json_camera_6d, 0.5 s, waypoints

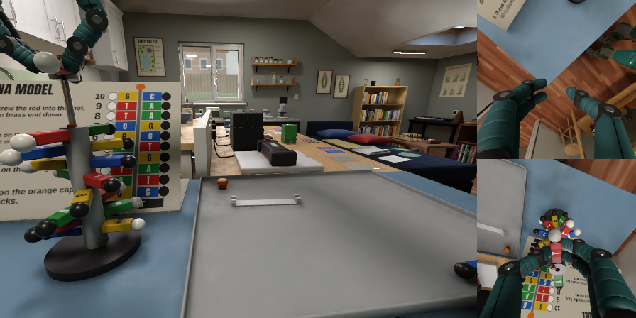R -195 -107 219, -9 92 37, -89 9 -44, 11, tips 0 -15 144, 12 13 146, -12 13 147. L -449 -97 78, 0 97 25, 75 17 -64, 30, tips 0 24 145, 12 -23 147, -12 -23 147. Base. Head -24 15. Camera 218, 0 -97 -26
{"right": {"position": [-0.195, -0.107, 0.219], "rotation": [0.446, 0.373, -0.814, -0.891, 0.095, -0.444], "gripper": 0.011, "thumb": [0.000, -0.015, 0.144], "index": [0.012, 0.013, 0.146], "middle": [-0.012, 0.013, 0.147]}, "left": {"position": [-0.449, -0.097, 0.078], "rotation": [0.661, -0.189, 0.726, 0.751, 0.170, -0.639], "gripper": 0.030, "thumb": [0.000, 0.024, 0.145], "index": [0.012, -0.023, 0.147], "middle": [-0.012, -0.023, 0.147]}, "base": [0.000, 0.000, 0.000], "head": [-0.416, 0.262]}

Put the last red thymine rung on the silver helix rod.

{"right": {"position": [-0.195, -0.096, 0.222], "rotation": [0.445, 0.374, -0.814, -0.891, 0.095, -0.444], "gripper": 0.000, "thumb": [0.000, 0.007, 0.133], "index": [0.012, -0.005, 0.138], "middle": [-0.012, -0.007, 0.138]}, "left": {"position": [-0.449, -0.097, 0.078], "rotation": [0.661, -0.189, 0.726, 0.750, 0.170, -0.639], "gripper": 0.030, "thumb": [0.000, 0.024, 0.145], "index": [0.012, -0.023, 0.147], "middle": [-0.012, -0.023, 0.147]}, "base": [0.000, 0.000, 0.000], "head": [-0.415, 0.262]}
